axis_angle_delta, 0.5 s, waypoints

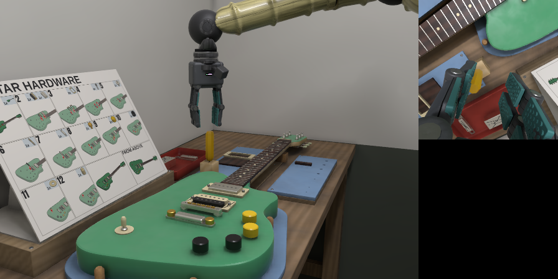R 821 -418 176, 0 1 -100, 81 58 0, 44. Base. Camera 469 568 379, 32 -92 -24, -94 -33 0

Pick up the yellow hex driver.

position: 0.2 -3.1 -0.6; rotation: -0.45 -0.33 -0.83 0.8
base: 0.0 0.0 0.0
